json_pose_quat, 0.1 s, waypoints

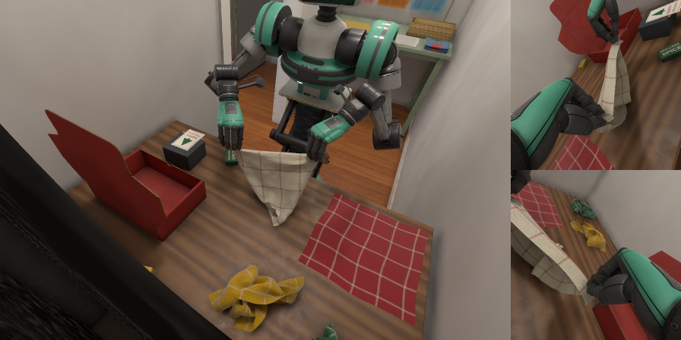R 533 -53 184, 12 10 -99, 75 64 16, 0, tips 16 41 125, 21 49 125, 4 49 126, -13 47 122, -27 49 110. L 438 162 185, 13 -9 -99, -79 60 -16, 0, tips 14 -38 126, 22 -50 126, 4 -51 127, -12 -47 122, -28 -49 109. Base. Camera 1049 300 694, -62 -34 -70, -51 86 4
{"right": {"position": [0.533, -0.053, 0.184], "rotation": [0.034, 0.417, 0.905, 0.072], "gripper": 0.000, "thumb": [0.016, 0.041, 0.125], "index": [0.021, 0.049, 0.125], "middle": [0.004, 0.049, 0.126], "ring": [-0.013, 0.047, 0.122], "little": [-0.027, 0.049, 0.110]}, "left": {"position": [0.438, 0.162, 0.185], "rotation": [0.039, -0.443, 0.893, -0.072], "gripper": 0.000, "thumb": [0.014, -0.038, 0.126], "index": [0.022, -0.050, 0.126], "middle": [0.004, -0.051, 0.127], "ring": [-0.012, -0.047, 0.122], "little": [-0.028, -0.049, 0.109]}, "base": [0.000, 0.000, 0.000]}

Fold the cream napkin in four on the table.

{"right": {"position": [0.546, -0.061, 0.202], "rotation": [0.040, 0.405, 0.910, 0.079], "thumb": [0.016, 0.053, 0.121], "index": [0.020, 0.044, 0.124], "middle": [0.004, 0.044, 0.124], "ring": [-0.013, 0.048, 0.122]}, "left": {"position": [0.431, 0.147, 0.204], "rotation": [0.048, -0.485, 0.870, -0.078], "thumb": [0.016, -0.053, 0.121], "index": [0.020, -0.042, 0.123], "middle": [0.004, -0.046, 0.124]}, "base": [0.000, -0.001, 0.000]}
